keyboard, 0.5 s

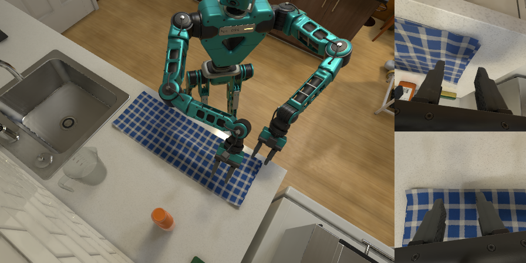R 120 857 245, -28 76 -58, -92 -3 39, 46. L 289 873 327, -33 78 -53, 87 3 -49, 46. Camera 933, 3 89 45, 100 -4 0

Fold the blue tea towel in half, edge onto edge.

R> d65 f16 s61 k8 q2 j4 L> f1 s2 i1
